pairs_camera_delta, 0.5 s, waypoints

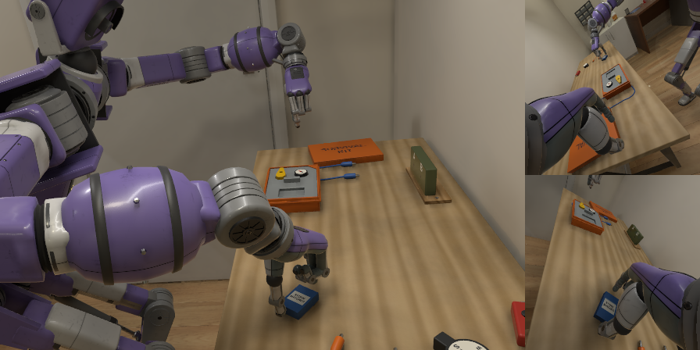R 51 170 649, 11 91 41, 65 -38 66, 44, tips 15 6 124, 15 87 125, 6 43 74, -10 40 66. L 91 -149 1185, 11 91 41, -5 -40 91, 22, tips 16 -21 125, 15 -72 126, 7 -43 74, -10 -40 66. Base. Camera 451, -11 -91 -41

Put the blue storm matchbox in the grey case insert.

R: position x=+1 y=+7 z=+3 rotation rx=+0.0 ry=+0.1 rz=+0.0 grip=-1 thumb thumb_x=+0 thumb_y=+0 thumb_z=+0 index index_x=+0 index_y=+0 index_z=+0 middle middle_x=+0 middle_y=+0 middle_z=+0 ring ring_x=+0 ring_y=+0 ring_z=-1 | L: position x=+0 y=+0 z=+0 grip=+1 thumb thumb_x=+0 thumb_y=+0 thumb_z=+0 index index_x=+0 index_y=+1 index_z=+0 middle middle_x=+0 middle_y=+0 middle_z=+0 ring ring_x=+0 ring_y=+0 ring_z=+0
